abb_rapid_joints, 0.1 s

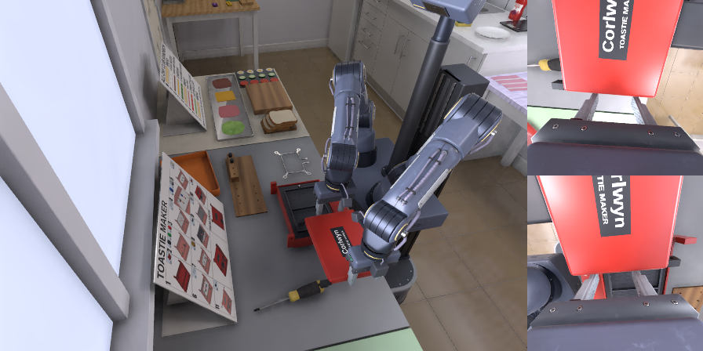R joints -57 57 5 65 -16 78 -24, 335 232 912, 0 -4 -100, 100 1 0, 61. L joints 7 3 -29 100 -17 66 -119, 329 470 923, 0 2 -100, -100 -1 0, 60. Torso joints 405. Base. Camera 662 840 1691, -14 -71 -69, -98 20 -1
T_ROB_R: MoveAbsJ [-57.4,57.0,5.3,65.3,-15.5,78.0,-23.7], vmax, fine, tool0;
T_ROB_R: g_MoveTo 60.5;
T_ROB_L: MoveAbsJ [6.8,3.4,-28.7,99.6,-17.0,65.6,-119.2], vmax, fine, tool0;
T_ROB_L: g_MoveTo 60.0;
Set_torso [405.2];
Set_base [0.0,0.0,0.0];

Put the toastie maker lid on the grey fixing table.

T_ROB_R: MoveAbsJ [-58.4,58.8,5.7,61.8,-14.9,78.5,-22.6], vmax, fine, tool0;
T_ROB_R: g_MoveTo 60.3;
T_ROB_L: MoveAbsJ [7.8,4.0,-29.0,98.7,-14.5,66.7,-122.3], vmax, fine, tool0;
T_ROB_L: g_MoveTo 59.9;
Set_base [-0.1,-0.1,0.0];
